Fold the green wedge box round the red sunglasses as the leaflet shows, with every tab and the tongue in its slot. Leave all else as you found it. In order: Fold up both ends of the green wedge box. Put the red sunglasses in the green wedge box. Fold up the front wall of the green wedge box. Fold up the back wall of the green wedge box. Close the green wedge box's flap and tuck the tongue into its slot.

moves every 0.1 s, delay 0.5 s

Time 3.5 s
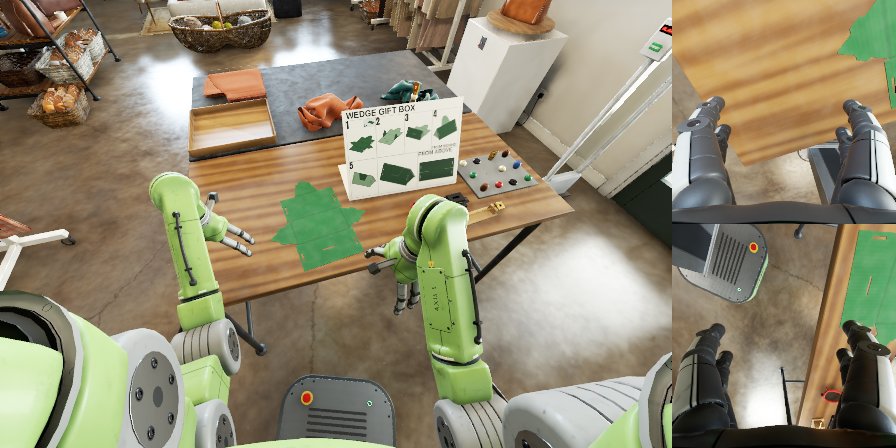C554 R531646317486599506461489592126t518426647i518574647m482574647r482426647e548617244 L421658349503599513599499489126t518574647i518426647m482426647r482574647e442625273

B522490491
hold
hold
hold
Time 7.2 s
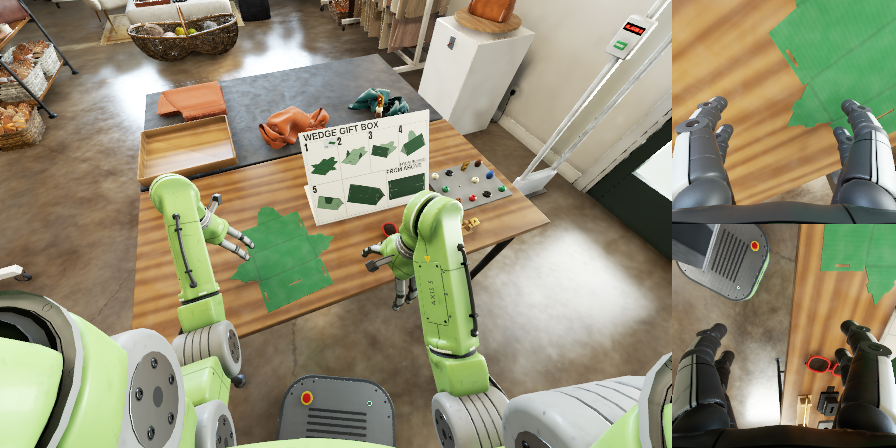C555 R527648320486599504452490587119t518433647i518567647m482567647r482433647e546615248 L421660347503599511595501468119t518568647i518433647m482433647r482567647e442626272

R487505520501483499500t500507499i500489495m500489495r500511495 L501504493500526501500t500493500i500511495m500511495r500489495
R486504520502484500500t500508500i500489491m500489491r500511491 L501503494500525502500t500492500i500511491m500511491r500489491
R486504519502484500500t500509499i500488485m500488485r500512485 L501505493500525502500t500491499i500512485m500512485r500488485
R487504520502484499500t500509496i500489488m500489488r500511488 L501504492500526501500t500491495i500511488m500511488r500489488
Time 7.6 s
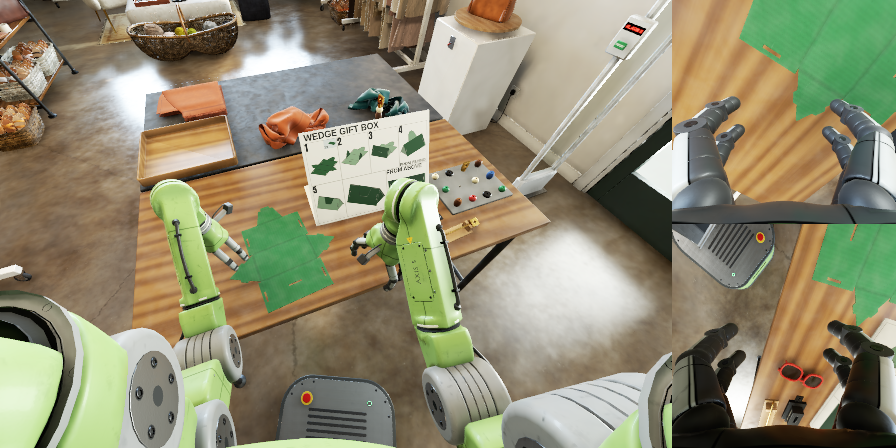C555 R522650329487599502432489572095t518443647i518553647m482553647r482447647e544614258 L421663344504599510575503434094t518557647i518447647m482447647r482553647e442628269

R487504520501484500500t500509492i500490493m500490493r500511493 L501504492500526501500t500491492i500511493m500511493r500489493
R487504519501484500500t500509488i500490497m500490497r500510497 L501504493500526501500t500491489i500510498m500510498r500490498
R487504519502484500500t500512488i500494499m500494499r500506499 L502504493500526500500t500488488
R487504519502484500500t500510492i500494500m500494500r500506500 L501504493500526500500t500490492i500506500m500506500r500494500
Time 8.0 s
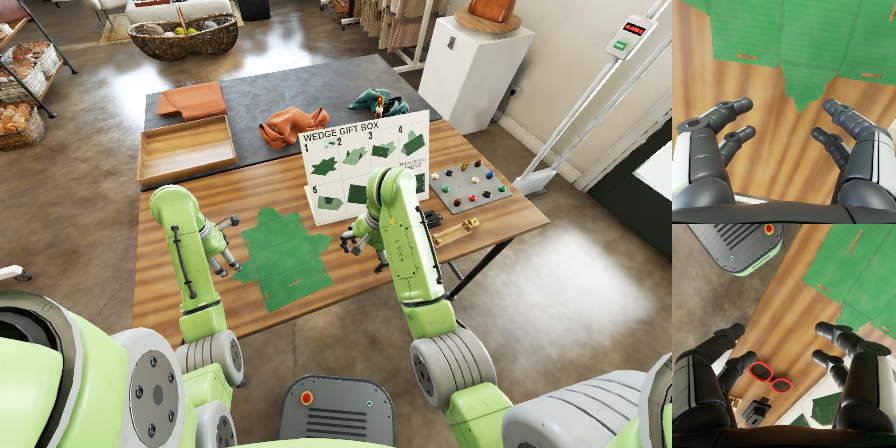C555 R516652338488599500416490553071t518451647i518538641m482538641r482462641e541612268 L421664341505600508544505410071t518548647i518462640m482462640r482538640e443630268

R487504519501483500500t500508496i500495500m500495500r500505500 L501504493501526501500t500492496i500505500m500505500r500495500
R487505519501483500500t500506499 L501504493501526501500t500495499
R488506519501484501500t500505500 L501504492501526500500t500495500
R488508519501484501500t500507500 L502504492501525500500t500493500
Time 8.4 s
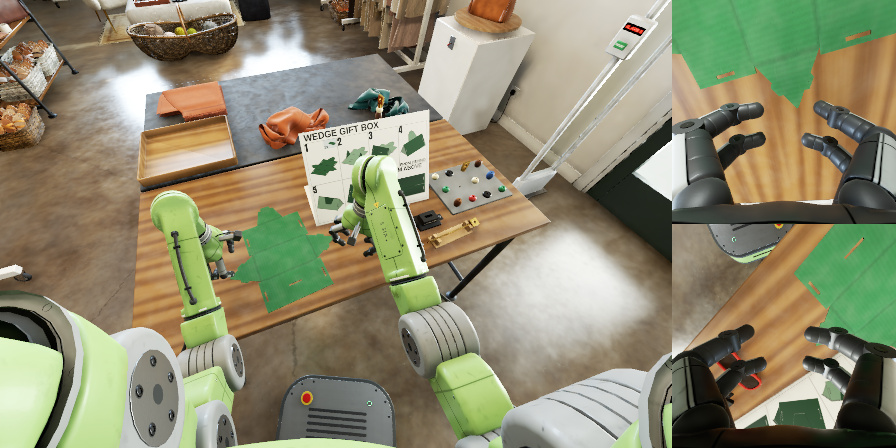C555 R511654346490599498406491533049t518463639i518527631m482527631r482474631e538610275 L421666338506600506510506401048t518537639i518473631m482473631r482527631e443631266

R489510518502484500500t500505498i500493497m500493497r500507497 L502504493501525500500t500495498i500506497m500506497r500494497
R490513515502484500500t500501500i500499500m500499500r500501500 L501504493500526500500t500498500i500500499m500500499r500500499
R493518511501484501500t500502499i500496498m500496498r500504498 L501504492501526500500t500499500i500499500m500499500r500501500
R496522506501484501500t500501501i500503501m500503501r500497501 L501504492501526500500
